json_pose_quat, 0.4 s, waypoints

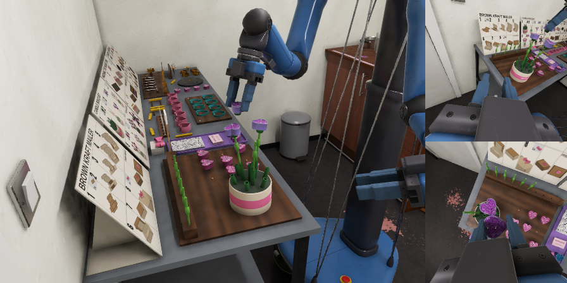R 546 70 317, 37 16 -92, 42 -91 1, 42. L 451 450 257, 70 -63 -34, -67 -74 0, 30. Base. Camera 899 829 660, -30 -83 -48, -93 37 -6
{"right": {"position": [0.546, 0.070, 0.317], "rotation": [0.039, -0.956, -0.212, -0.200], "gripper": 0.042}, "left": {"position": [0.451, 0.450, 0.257], "rotation": [0.206, 0.764, -0.294, 0.537], "gripper": 0.030}, "base": [0.000, 0.000, 0.000]}

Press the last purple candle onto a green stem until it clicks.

{"right": {"position": [0.553, 0.119, 0.325], "rotation": [0.033, -0.890, -0.422, -0.168], "gripper": 0.032}}
